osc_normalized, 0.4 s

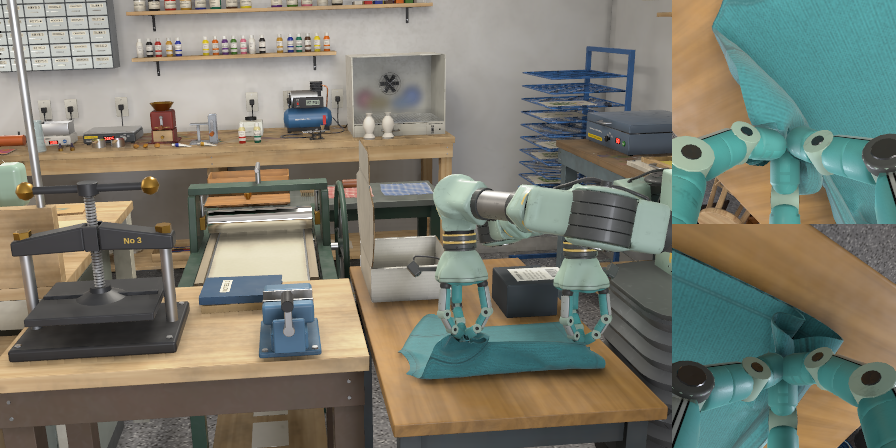R 337 73 48, 0 22 -97, 0 97 22, 0, tips 0 -7 143, 5 3 142, -5 2 142. L 558 76 75, 0 24 -97, 0 -97 -24, 2, tips 0 10 143, 7 -3 142, -7 -4 142. Base. Camera 853 1266 622, -6 -96 -27, -100 7 -3

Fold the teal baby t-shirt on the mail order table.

[0.001, -0.097, -0.034, 0.085, -0.005, 0.001, 0.69, 0.000, 0.000, 0.000, 0.000, 0.000, 0.000, 0.000, 0.000, 0.000, 0.009, -0.188, -0.071, 0.102, -0.006, 0.003, 0.77, 0.000, 0.000, 0.000, 0.000, 0.000, 0.000, 0.000, 0.000, 0.000, 0.000, 0.000, 0.000]
